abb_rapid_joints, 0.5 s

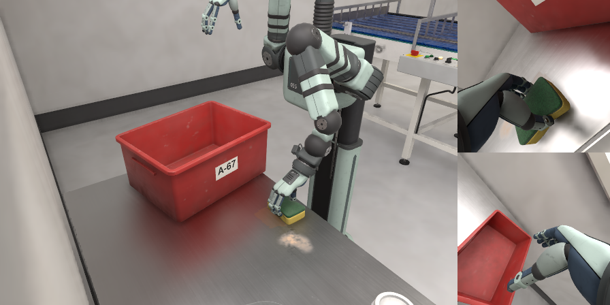R joints 167 -16 42 56 59 -64 -17, 465 35 469, 0 0 -100, 100 0 0, 81, tips 13 -10 103, 18 89 104, 3 89 105, -11 90 102. L joints 126 -6 -39 125 -46 27 -20, 455 309 20, 1 0 -100, -100 3 -1, 49, tips 13 -7 104, 17 -69 105, 3 -67 105, -11 -65 103. Torso joints 755. Camera 979 896 651, -44 -74 -50, -85 53 -3
T_ROB_R: MoveAbsJ [167.5,-16.5,42.1,55.9,59.4,-64.3,-17.0], vmax, fine, tool0;
T_ROB_R: g_MoveTo 80.6;
T_ROB_R: Set_thumb [12.5,-10.3,103.3];
T_ROB_R: Set_index [17.8,89.0,104.3];
T_ROB_R: Set_middle [3.3,89.5,105.3];
T_ROB_R: Set_ring [-10.6,89.9,102.2];
T_ROB_L: MoveAbsJ [126.4,-6.0,-38.8,124.8,-45.9,27.1,-19.8], vmax, fine, tool0;
T_ROB_L: g_MoveTo 48.9;
T_ROB_L: Set_thumb [13.0,-6.6,104.4];
T_ROB_L: Set_index [17.4,-68.7,105.2];
T_ROB_L: Set_middle [3.3,-67.4,104.9];
T_ROB_L: Set_ring [-11.0,-65.0,102.8];
Set_torso [755.0];

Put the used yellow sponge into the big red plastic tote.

T_ROB_R: MoveAbsJ [167.4,-16.6,42.0,55.8,59.4,-64.3,-16.9], vmax, fine, tool0;
T_ROB_L: MoveAbsJ [125.4,-8.8,-36.5,115.9,-41.1,22.3,-9.5], vmax, fine, tool0;
T_ROB_L: g_MoveTo 34.0;
T_ROB_L: Set_thumb [12.3,-12.5,104.3];
T_ROB_L: Set_index [17.5,-66.6,105.1];
T_ROB_L: Set_middle [3.4,-66.3,104.5];
T_ROB_L: Set_ring [-10.8,-62.6,102.5];
